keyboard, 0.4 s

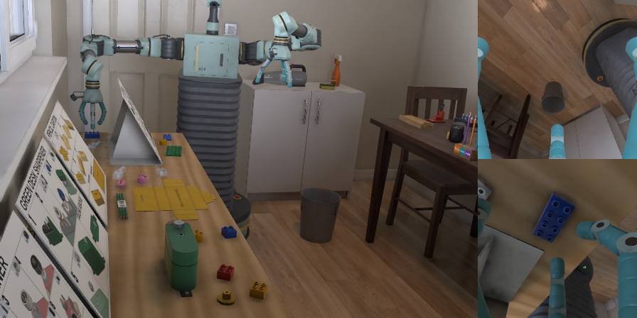R -596 533 2165, 0 100 -1, -27 1 96, 79, tips 0 -79 145, 27 16 147, -27 16 147. L 184 293 2150, 0 100 0, -100 0 -7, 142, tips 0 82 147, 71 -41 147, -71 -41 147. Base. Camera 598, 2 29 96, 100 -7 0

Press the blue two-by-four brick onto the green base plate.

R> a1 f16 w1 q1 x9 thumb 0 22 0
